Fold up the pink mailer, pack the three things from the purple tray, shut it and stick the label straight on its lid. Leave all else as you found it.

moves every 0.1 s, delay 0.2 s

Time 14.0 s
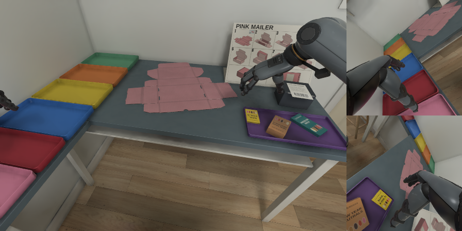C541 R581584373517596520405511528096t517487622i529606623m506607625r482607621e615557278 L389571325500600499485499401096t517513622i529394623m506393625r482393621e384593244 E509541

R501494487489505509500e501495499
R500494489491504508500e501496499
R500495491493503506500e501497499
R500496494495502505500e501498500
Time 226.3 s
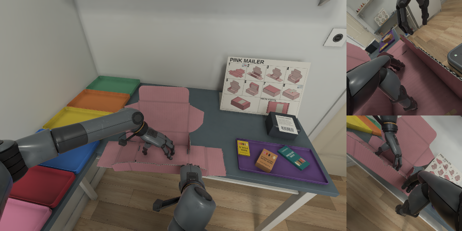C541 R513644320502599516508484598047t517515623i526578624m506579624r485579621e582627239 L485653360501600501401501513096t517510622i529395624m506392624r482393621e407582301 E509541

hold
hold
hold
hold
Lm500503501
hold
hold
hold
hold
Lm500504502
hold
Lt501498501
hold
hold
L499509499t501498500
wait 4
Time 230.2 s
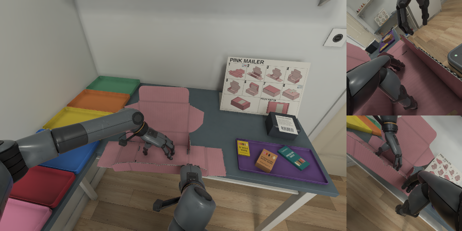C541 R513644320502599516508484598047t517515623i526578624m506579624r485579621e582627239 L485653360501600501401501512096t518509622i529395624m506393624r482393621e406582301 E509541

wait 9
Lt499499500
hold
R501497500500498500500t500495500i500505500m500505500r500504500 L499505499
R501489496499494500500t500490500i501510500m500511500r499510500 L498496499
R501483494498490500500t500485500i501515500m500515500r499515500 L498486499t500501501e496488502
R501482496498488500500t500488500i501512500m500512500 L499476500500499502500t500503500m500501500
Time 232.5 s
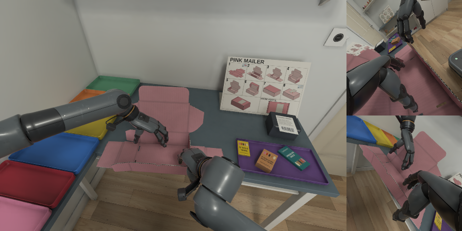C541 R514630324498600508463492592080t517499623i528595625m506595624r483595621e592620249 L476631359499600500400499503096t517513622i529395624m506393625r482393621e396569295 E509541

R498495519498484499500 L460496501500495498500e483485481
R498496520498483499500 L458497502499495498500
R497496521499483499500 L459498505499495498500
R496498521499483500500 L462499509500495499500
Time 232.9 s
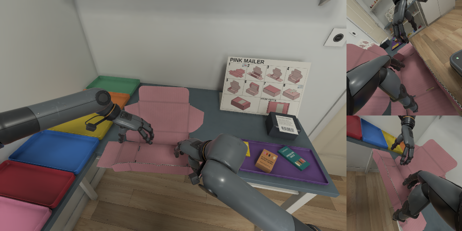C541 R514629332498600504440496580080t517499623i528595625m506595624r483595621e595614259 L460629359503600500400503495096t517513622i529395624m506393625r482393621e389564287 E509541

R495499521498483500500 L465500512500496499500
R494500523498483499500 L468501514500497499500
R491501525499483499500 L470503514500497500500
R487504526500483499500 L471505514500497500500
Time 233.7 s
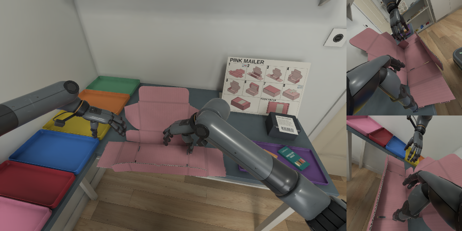C541 R506630353501600500408500539080t517499623i528595625m506595624r483595621e587601282 L431632370505600501401506485096t517513622i529395624m506393625r482393621e388565285 E509541

R492515510500488500500 L477509511
R495524506500492500500 L478509510500498500500
R497530503500495500500 L483508508
R498530501501496500500 L491504504
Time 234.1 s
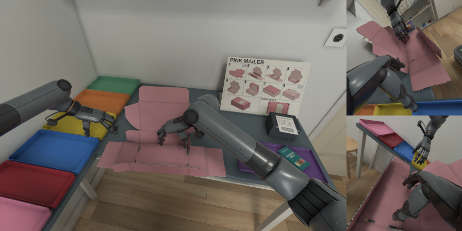C541 R502638358501600499402501522080t517499623i528595625m506595624r483595621e580599287 L421636375506600501402506481096t517513622i529395624m506393625r482393621e391569289 E509541

R500529500
R501526499
R501522499500500500500
R501516500
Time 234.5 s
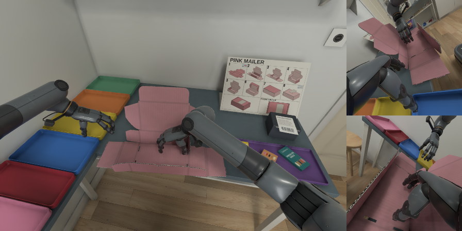C541 R502651359501600500402501518080t517499623i528595625m506595624r483595621e577602286 L418637376506600501402506481096t517513622i529395624m506393625r482393621e391570289 E509541

R500511501
R499508500
R500509500
R501512500m500502501
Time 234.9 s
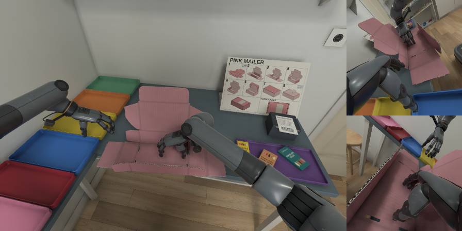C541 R502656359501600501402500518079t517499623i528595625m506593624r483595621e576603285 L418637376506600501402506481096t517513622i529395624m506393625r482393621e391570290 E509541

R501514500
R502514500m500504501
Rm500505502
hold
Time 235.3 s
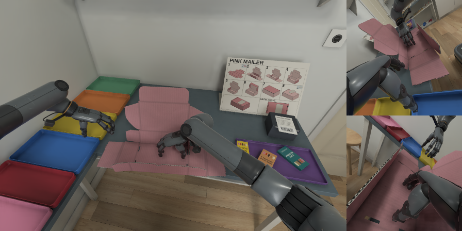C541 R501656360500600501402500518080t517497623i528594625m506592624r483595621e575603286 L418636376506600501402506481096t517513622i529395624m506393625r482393621e391570291 E509541

Rt500502501m500506502
Rm500507502
Rt500503501m500508502
L500502504
Rm500509502 L500502505
Rt500503500m500509502
Rm500510502
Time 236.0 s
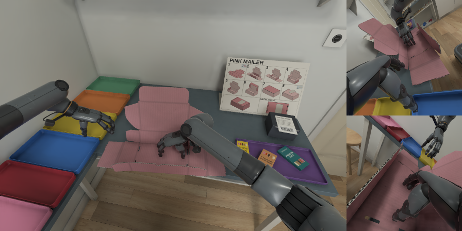C541 R501656360500600502402500518079t517498624i528595625m506592624r483595621e575603286 L418636377506600501402506481096t517513622i529395624m506393625r482393621e392570291 E509541

L499502503
Rm500511501
Rm500511501 Lt503499501i500497499
Lt528482503i501491496m500494499r500498499
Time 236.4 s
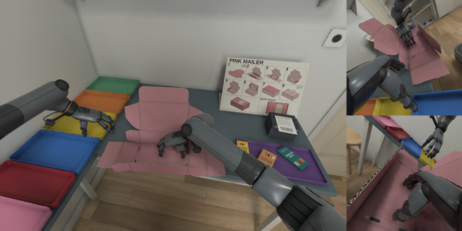C541 R501656360500600502402499518079t517498624i528595625m506593625r483595621e575603286 L418636377506600501402506481096t517513622i529395624m506393625r482393621e392570291 E509541

Rm500512501 Lt554452493i503475486m500481496r499489496
Lt557423474i504469479m500470490r498482492
Lt527410456i503472478m500464481r497469480
Rm500513501 Lt493427458m500477485r498478485
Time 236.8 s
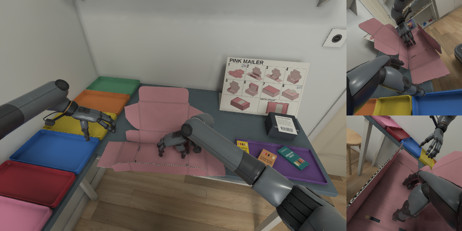C541 R501656360500600502402499518079t517499624i528595625m506593625r483595621e575603286 L418636377506600501402506481081t569472617i531374613m506375621r481383618e392570291 E509541

Lt479457475i501494494
L500503503t482482491i500496496m500493493r499492492
Rm500514500 Lt489493497i500497496
L498505506i500497497
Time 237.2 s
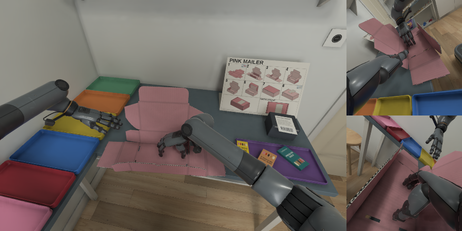C541 R501656360500600502402499518079t517499624i528595625m506594625r483595621e575603286 L418636377506600501402506481029t564400576i533359599m506351605r479360602e392570291 E509541

L494511515500499501500t499499499
Rm500512500 L493517523499499502500t499499500i500497496
L495520525499500503500
L497521523499500504500i500501500
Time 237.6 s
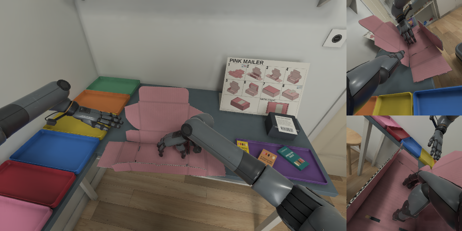C541 R502656360500600502402500519080t517499624i528595625m506597624r483595621e575603286 L417640382505600501402505480029t560397574i533357596m506347602r478356597e397573297 E509541

L499522520499500504500i500501501
Rm500510501 L503522515500500503500
Rt500501500 L508520508500500504500
L511518503499499504500
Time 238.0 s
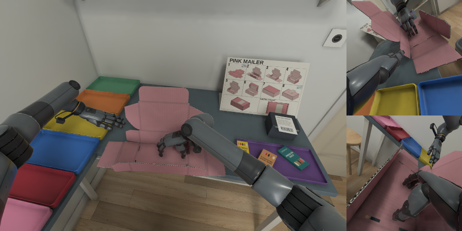C541 R501656360500600502402500519080t517499624i528595625m506597624r483595621e575603286 L417648389500600500402500480028t558397574i533357596m506347601r478356597e412577308 E509541

Rm500509501 L516516499499499503500
L517513494500499502500e480502486
L508507490500498502500
Rm500509501 L500503486499496502500
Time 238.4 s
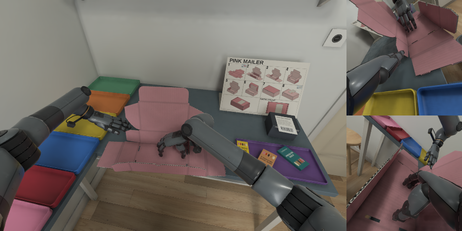C541 R501655360500600502402499518081t517498623i528595625m506596625r483595621e575603286 L423654388495600499402495479028t558397574i533357597m506347601r478356597e408579305 E509541

Rm500508501 L497501485499496502500
L498500484499496502500
L499500484499495502500
Rt499502501 L499499484498494503500
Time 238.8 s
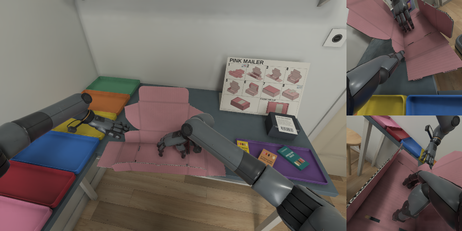C541 R501655360500600502402499518081t517498623i528595625m506596625r483595621e575603286 L423654380491600498404491473028t558397574i533357597m506347601r478356597e398576296 E509541

Rm500507501 L500496482498493504500
L502494481498493504500
L502496481499495502500
L501498480499496501500
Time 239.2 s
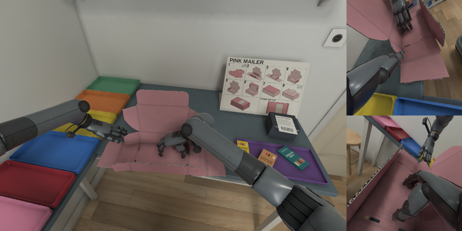C541 R501655360500600502402499519081t517498624i528595625m506596625r483595621e575603286 L423651372486599495408485463028t558397574i533358597m506347601r478356597e390570288 E509541

Rt500502500i500499500m500503500 L502498480499496501500
Rt500506501i500496501m500499500 L503498481498497501500
Rt500507501m500498500 L504498482498497501500i500500499e493484490
Rt500507501 L507498483499496501500
